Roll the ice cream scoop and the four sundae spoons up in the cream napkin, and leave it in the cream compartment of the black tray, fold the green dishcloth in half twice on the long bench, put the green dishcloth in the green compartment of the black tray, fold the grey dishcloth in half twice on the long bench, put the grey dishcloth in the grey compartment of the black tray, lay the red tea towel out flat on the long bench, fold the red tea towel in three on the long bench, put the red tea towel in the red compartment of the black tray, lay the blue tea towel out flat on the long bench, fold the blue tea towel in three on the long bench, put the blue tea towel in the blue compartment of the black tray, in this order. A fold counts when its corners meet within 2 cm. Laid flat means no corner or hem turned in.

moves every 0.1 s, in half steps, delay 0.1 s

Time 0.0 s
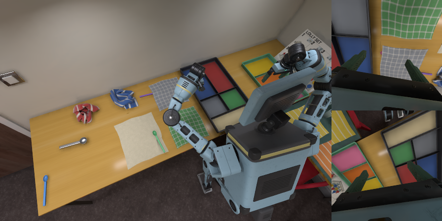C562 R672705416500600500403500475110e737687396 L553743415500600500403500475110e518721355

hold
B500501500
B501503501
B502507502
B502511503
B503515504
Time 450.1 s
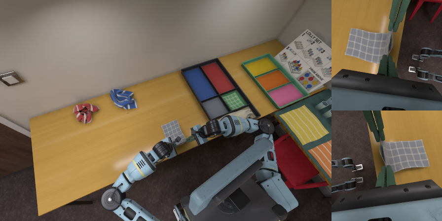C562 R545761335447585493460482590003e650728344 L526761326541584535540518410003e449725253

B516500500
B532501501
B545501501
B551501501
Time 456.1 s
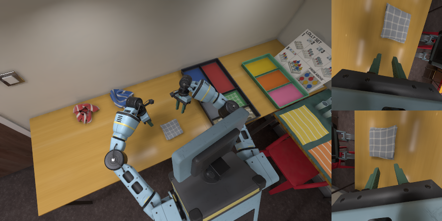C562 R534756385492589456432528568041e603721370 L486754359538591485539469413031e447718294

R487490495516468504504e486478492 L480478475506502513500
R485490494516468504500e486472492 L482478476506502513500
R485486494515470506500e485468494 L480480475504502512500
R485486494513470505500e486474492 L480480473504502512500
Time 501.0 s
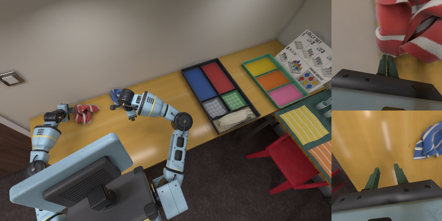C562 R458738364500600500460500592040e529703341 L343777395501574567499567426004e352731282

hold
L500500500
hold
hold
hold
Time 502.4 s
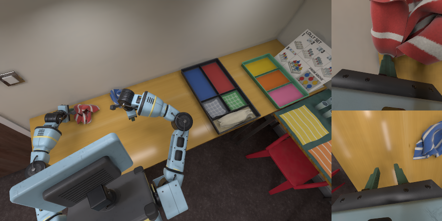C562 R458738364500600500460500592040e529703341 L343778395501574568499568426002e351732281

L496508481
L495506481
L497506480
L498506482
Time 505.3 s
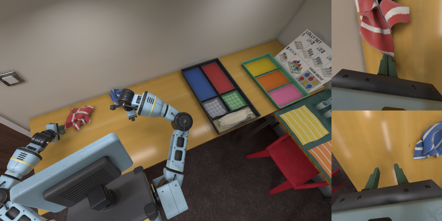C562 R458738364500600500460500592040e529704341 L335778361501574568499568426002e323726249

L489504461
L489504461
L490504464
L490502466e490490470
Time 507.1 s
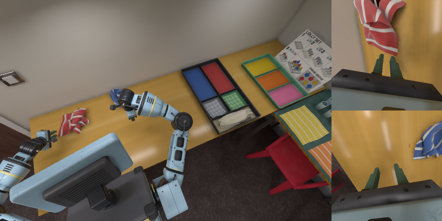C562 R458738364500600500460500592040e529703341 L331770346501577564498564423018e318721235

L496478499469504503505
L496482499468504505500
L499482497468504505504
L501480498466504504500
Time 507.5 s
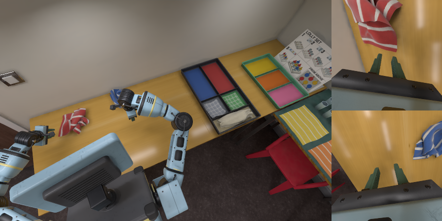C562 R458738364500600500460500592040e529703341 L331765346500589545495545411027e322716244

L501478496466502504504
L501480496468502505500
L499480497470504506500
L498484499475504503500
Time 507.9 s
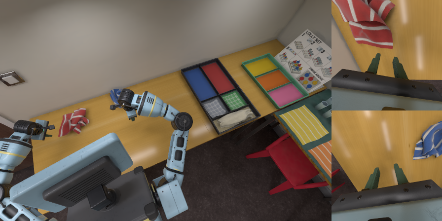C562 R458738364500600500460500592040e529703341 L331760345498597522492522403035e329711256

L501488498482502502500
L501494498490500503500
L500498500497500501505
hold
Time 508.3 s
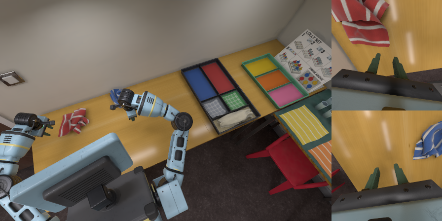C562 R458738364500600500460500592040e529703341 L331758344496600508489508401035e334709263

hold
L500500500500500500497
hold
hold
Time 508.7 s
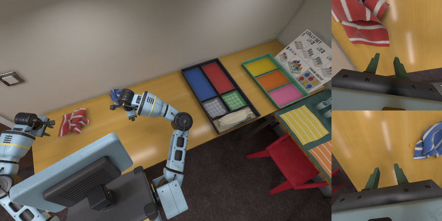C562 R458738364500600500460500592040e529703341 L331758344496600508489508401037e334709263

L501508503498496499500
L502518507498490499500
L505530510496486499500
L508536514496484499500e515510521
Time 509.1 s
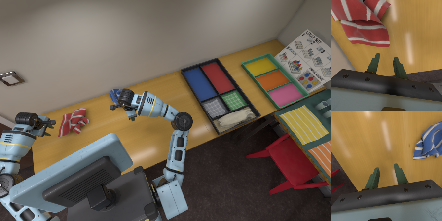C562 R458738364500600500460500592040e529703341 L331759345497600507493507401037e335710264

L511540515497484497500
L509538514497482497500
L509538514494482498500
L508538514494482498500
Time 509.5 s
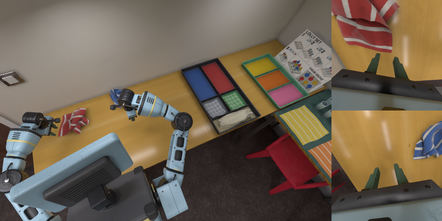C562 R458738364500600500460500592040e529704341 L333767348498600504505504400037e338713269

L506540513496486499500
L504538512498490499500
L503532508498494499500
L503522503
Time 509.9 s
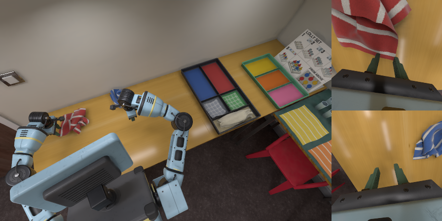C562 R458738364500600500460500592040e529704341 L334776351499600500516501401037e343718274

L500512500
L500504500500500500500
hold
hold
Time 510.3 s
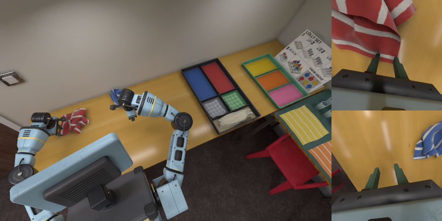C562 R458738364500600500460500592040e529704341 L334779351499600500518500402037e343720275

L500500500
L500504500
L500506500
L500508500
L500506500500500500494
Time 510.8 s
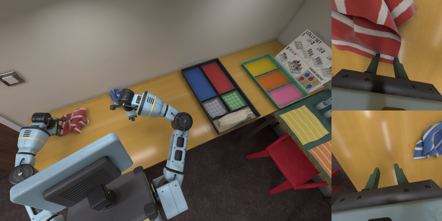C562 R458738364500600500460500592040e529704341 L335780351499600500517500402037e343720275

L500508500
hold
hold
L500508500500500500494
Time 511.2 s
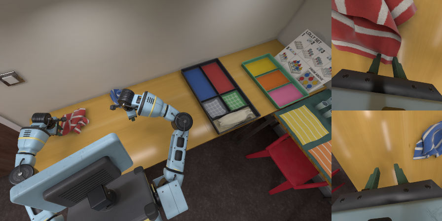C562 R458738363500600500460500592040e529704341 L335780351499600500517500402032e343720275

hold
L500508500498500499497
hold
L500508500500500500496
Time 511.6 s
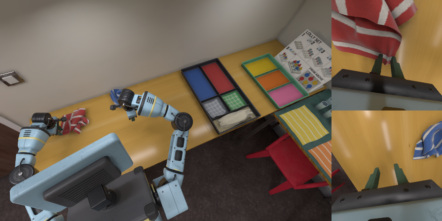C562 R458738363500600500460500592040e529704341 L335780351499600500518500402023e344720275

hold
L498508499500500500497
L498508499498500499490
L500508500498500499496
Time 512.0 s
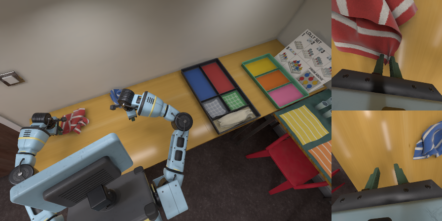C562 R458738364500600500460500592040e529704341 L335780351499600500518500402010e343720275

hold
L500508500500500500496
hold
hold
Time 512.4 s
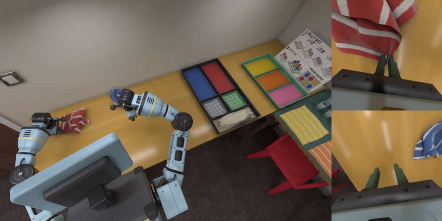C562 R458738363500600500460500592040e529704341 L335780351499600500518500402008e344720275

L501508498500500500497
hold
L500508500498500499505
L500508500498500499497
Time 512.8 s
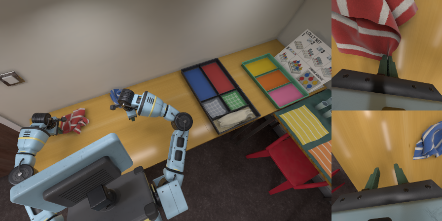C562 R458738364500600500460500592040e529704341 L335780351499600500518500402003e343720275

L500508500500500500497
hold
hold
L500508500498500499497
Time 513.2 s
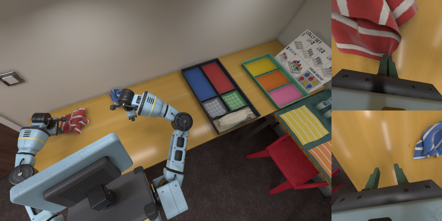C562 R458738363500600500460500592040e529704341 L335780351499600500518500402002e343720275

hold
hold
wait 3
R498500499504504501500 L502494501504500501500
R495500496507508505500 L506476500506498502500
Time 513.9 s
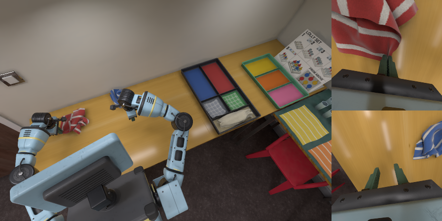C562 R458738364500600500460500592040e529704341 L335780351500600500518500402002e344720275

R494498493512512507500 L510450502509496504500
R495498492513516510500 L512432502513496505500
R494498489515518510500 L511426504515496506500
R493498491515518510500 L511430504513496505500
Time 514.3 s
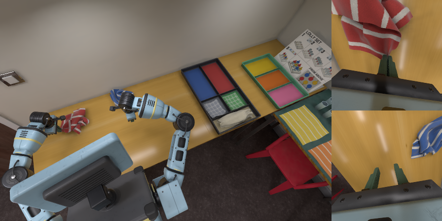C562 R457738362495600508468491594040e532703340 L337770352497600507520507402002e340715271

R493500491515518510500 L513430505513496505500
R494500489515518510500 L516428504516496504500
R492496488515514512500 L519428501518494505500
R486492486511510515500 L520428499521494506500
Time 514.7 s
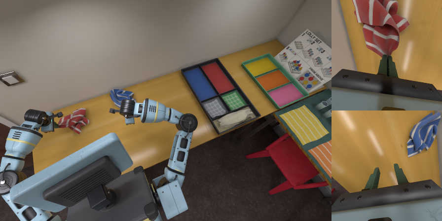C562 R456737360490597521483477596040e535703339 L339755353492598518522519404002e338707267

R485492483509508516500 L520424497523496507500e488458465
R484494485508506518500 L521422495523496507500
R484494485508504518500 L524424494521494506500
R484496485508504518500 L526428495521494506500
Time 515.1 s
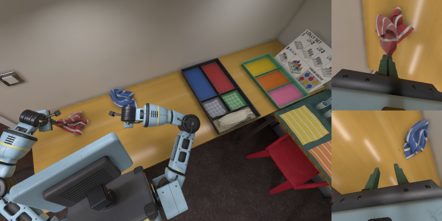C562 R452736357479593530492468595040e539703338 L344738352486593533525536410002e336698260

R484494485510504519500 L526428493523494507500
R484494485510506519500 L524428492523496507500
R482494485508506518500 L524424492523496507500e496484481
R481494484508504518500 L526424495523494507500e497494490
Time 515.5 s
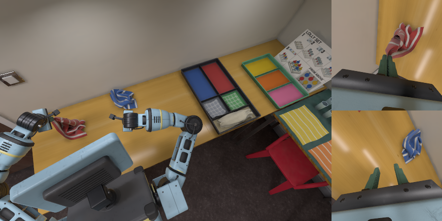C562 R449735354468587537501461592040e541704338 L349723351480586548526551418002e335692254

R480494486510504519500 L524426494523494507500e497500497
R482494485510506519500 L524430494523496507500e498502499
R481492484505506521500 L523434490523498507500e497498492
R476488484499504525500 L524436483523502507500e494500489
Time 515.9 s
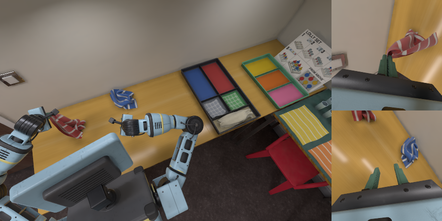C562 R445733350458579544510456589040e543705338 L355706350474575561526566429002e334691252

R472488483493502529500e511508498 L524436482521506506500e492502488
R469488481490502532500 L527438480519508505500e494500489
R467490481489502534500 L530440479520510504500e494504493
R467490481489502534500 L530442479522510504500e492506493
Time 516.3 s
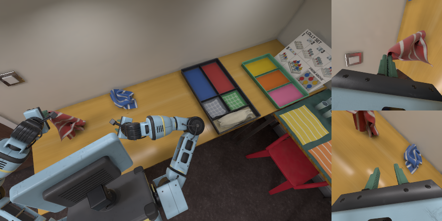C562 R439731346443570543521463590040e544707337 L360692346473563573520578440002e333691250

R467490479489500534500 L528442479521510506500
R467488479489500534500 L530440477519510505500e498496493
R469488480488502532500 L533438476520512504500e499504502
R469488481488502532500 L532442478520512504500
